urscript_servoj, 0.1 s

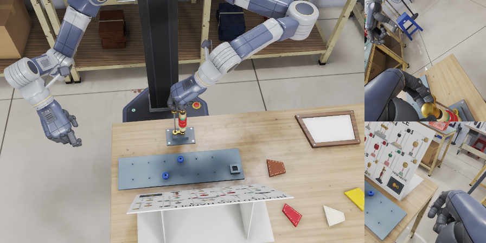R joints 47 48 -31 90 58 -97 -2, 528 -270 204, -9 33 -94, 97 26 0, 28, tips 16 17 107, 16 76 108, 6 44 74, -10 40 66, -22 39 59. L joints 42 87 -87 98 107 -61 -33, 442 53 196, 0 0 -100, -10 99 0, 17, tips 15 -31 124, 25 -63 125, 6 -63 125, -10 -42 56, -22 -42 51. Torso joints 561. Base. Camera 1102 -10 1101, -55 5 -83, 9 100 0
servoj([0.8185, 0.8443, -0.5404, 1.5661, 1.0109, -1.6845, -0.0301]) # right
rq_move(182) # right
set_thumb([0.016, 0.017, 0.107]) # right
set_index([0.016, 0.076, 0.108]) # right
set_middle([0.006, 0.044, 0.074]) # right
set_ring([-0.010, 0.040, 0.066]) # right
set_little([-0.022, 0.039, 0.059]) # right
servoj([0.7376, 1.5168, -1.5143, 1.7053, 1.8628, -1.0728, -0.5818]) # left
rq_move(210) # left
set_thumb([0.015, -0.031, 0.124]) # left
set_index([0.025, -0.063, 0.125]) # left
set_middle([0.006, -0.063, 0.125]) # left
set_ring([-0.010, -0.042, 0.056]) # left
set_little([-0.022, -0.042, 0.051]) # left
set_torso([0.561])
set_base([0.000, 0.000, 0.0000])

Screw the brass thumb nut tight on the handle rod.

set_index([0.016, 0.077, 0.107]) # right
servoj([0.7029, 1.4884, -1.4856, 1.6378, 1.9202, -1.1647, -0.7516]) # left
rq_move(250) # left
set_thumb([0.016, -0.051, 0.117]) # left
set_index([0.023, -0.053, 0.122]) # left
set_middle([0.006, -0.054, 0.122]) # left
set_ring([-0.011, -0.042, 0.056]) # left
set_little([-0.021, -0.042, 0.051]) # left
set_base([0.000, 0.000, 0.0001])
